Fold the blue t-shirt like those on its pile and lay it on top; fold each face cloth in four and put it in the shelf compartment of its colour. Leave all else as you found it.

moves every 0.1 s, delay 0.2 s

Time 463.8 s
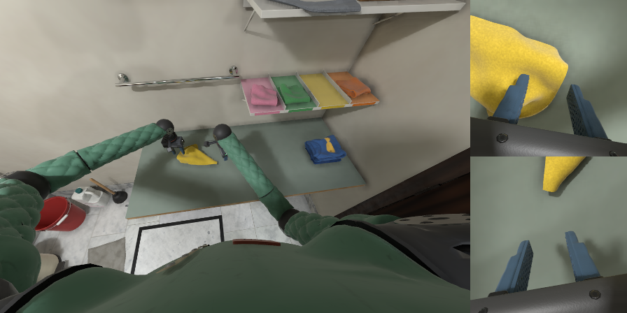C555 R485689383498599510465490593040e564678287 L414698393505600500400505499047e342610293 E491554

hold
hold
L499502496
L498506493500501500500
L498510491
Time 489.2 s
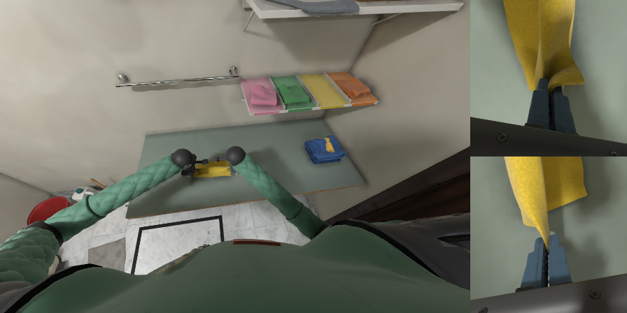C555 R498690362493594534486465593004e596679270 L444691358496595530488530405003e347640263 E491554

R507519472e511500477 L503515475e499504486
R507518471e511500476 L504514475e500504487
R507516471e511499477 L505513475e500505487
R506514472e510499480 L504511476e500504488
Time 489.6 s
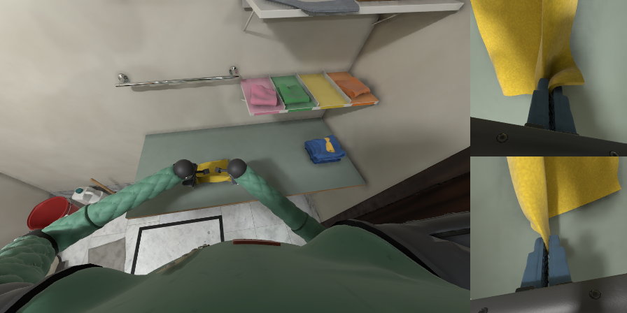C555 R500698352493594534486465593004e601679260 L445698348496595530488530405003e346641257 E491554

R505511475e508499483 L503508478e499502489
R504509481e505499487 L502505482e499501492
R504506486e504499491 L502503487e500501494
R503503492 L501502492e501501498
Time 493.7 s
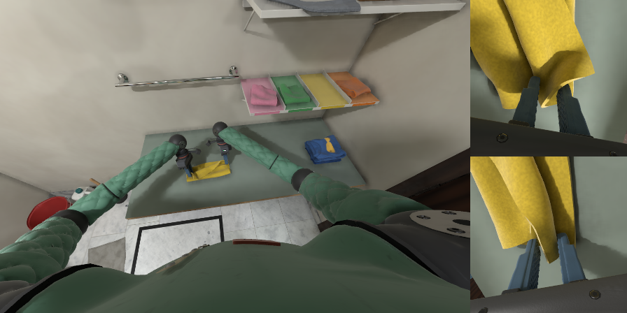C555 R487706383512591462480540589022e579657325 L436706361515593466495466406022e358644274 E491554

hold
hold
R500494506501501503500e503492511 L499493504500500501500
R498489512503501507500e510485517 L496487509
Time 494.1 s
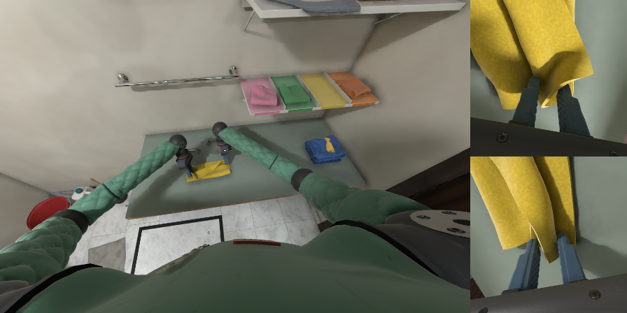C555 R487706383513591462480540589022e579657325 L436706361515593466495466406022e358644274 E491554

R499485513507499508500e517481519 L495482511504502501500
R500486508511496506500e520481516 L495482510507504501500
R500486504514494505500e518486511 L496483507510505501500
R499487503514494504500e514492505 L496485505510506500500
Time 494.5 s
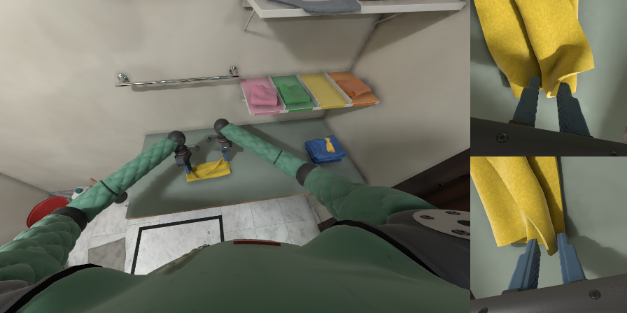C555 R486702387505595470476530592022e587650330 L434700364513594470493471405022e356641276 E491554

R499490502511492504500 L495486504509506500500
R499493501508489504500 L494489504507507500500
R500496501506487504500 L494491504505507500500
R501496500504486503500 L495492504504507499500
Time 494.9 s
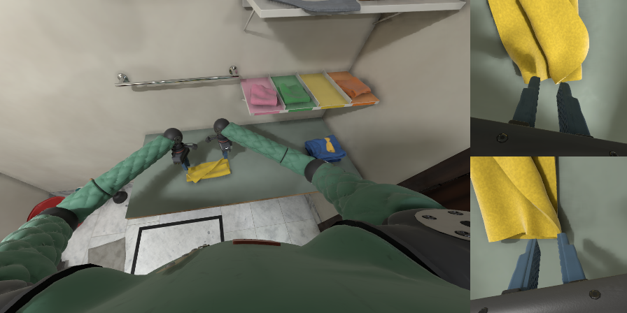C555 R485698389502599487463513592022e593647332 L431695367511598481484483403022e351638275 E491554

R501495497503485503500 L495492503503507499500
R501495496503485503500 L494492503503508500500
R501496495503485503500 L493492503504508500500
R501496495503485503500 L493493503504507500500e495491504
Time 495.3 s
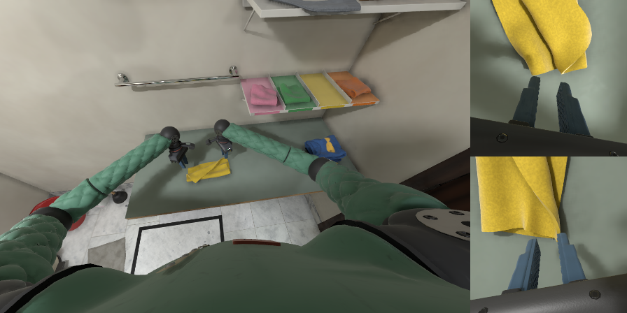C555 R485696388500600492444506583022e597645332 L429692368510598485474488404022e349635274 E491554

R500496495503485503500 L493493502503507500500
R500497495504485503500 L493493502503507500500
R501498495504485503500e506493505 L493494502504507500500
R501498495503485503500 L493494503504508500500
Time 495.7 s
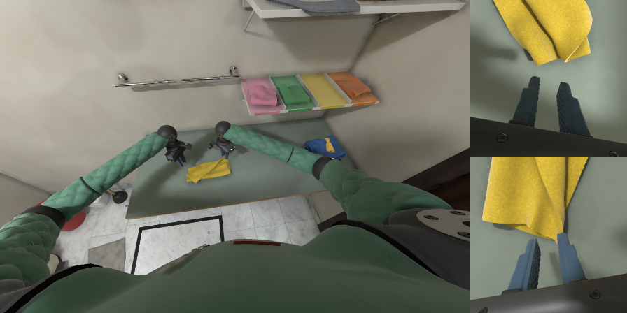C555 R485696386497600497427500569022e600644333 L425690370509599489464492407022e346632274 E491554

R501498495502485502500 L493494503503508500500
R501499494502484502500 L492494503503508500500
R502500495501484501500e500501499 L491494503503508500500
R502499495501484501500e499502499 L491494503502509500500
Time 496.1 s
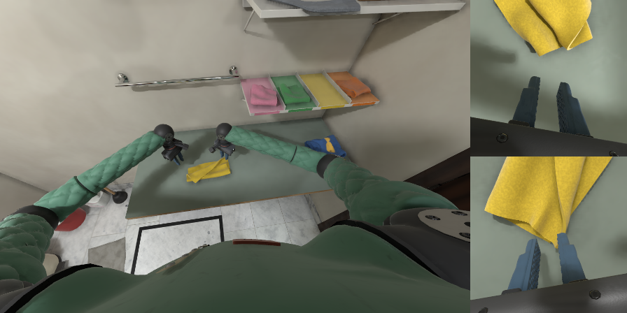C555 R485696384494600499414495551022e604641334 L422688371508599493453497412022e343629273 E491554

R501500494501485501500 L491495503502509501500
R501500494501485501500 L490495503502509501500
R501501494501484501500 L490495503502508500500
R501501494501484501500 L489494504502508500500
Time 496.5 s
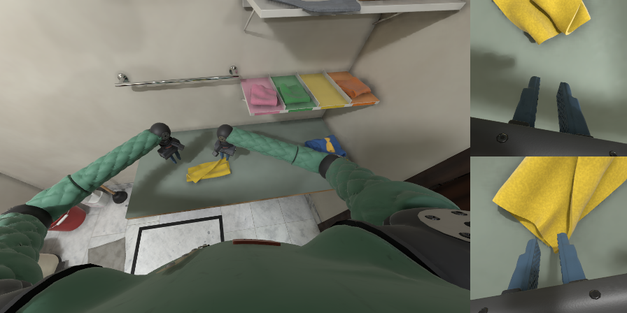C555 R485696383493600499406494533022e605641334 L418687373506600495444499417022e341627273 E491554

R501502494501485501500 L489495504503508501500
R501502494501485501500 L489495505503509501500
R502502494501484501500 L490496503502509500500
R501503493501484501500 L489496503502509500500
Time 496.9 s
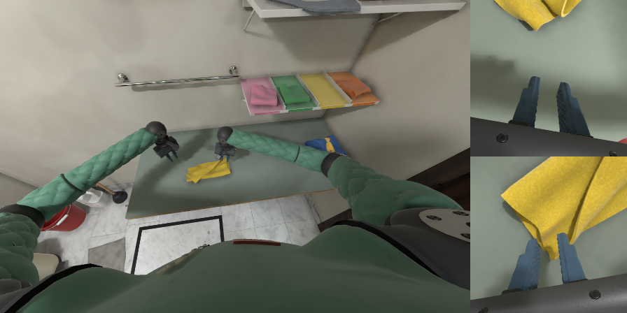C555 R485697381492600499401492510022e607639334 L413685375505600497434502425022e339624272 E491554

R501503494501486501500 L490496503502508500500
R501502494501487501500 L491496503502507501500
R502501495501490500500 L493496502502505501500
R502501496501493500500e498496505 L495496502501504500500
